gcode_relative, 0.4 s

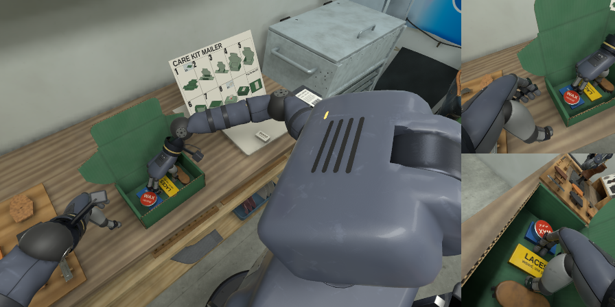R 539 -16 839, 0 0 -100, 5 100 0, 47, tips 15 14 124, 23 76 125, 6 76 125, -10 42 58, -22 41 53. L 483 173 981, -4 -41 -91, -100 8 1, 62, tips 15 -8 124, 21 -85 126, 4 -85 125, -13 -86 121, -28 -88 109. Base. Camera 83 173 1578, 42 -47 -78, -72 -70 4

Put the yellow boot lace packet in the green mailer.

T1 G91 G1 X0.4 Y0.0 Z6.2 A0.0 B0.0 C0.0 S49.9
T1 M100 (middle) 0.5 1.1 0.0
T1 M100 (ring) 0.1 -1.2 3.5
T1 M100 (little) 0.1 -0.7 4.0
T2 G91 G1 X0.0 Y0.0 Z0.0 A0.0 B0.0 C0.0 S62.5
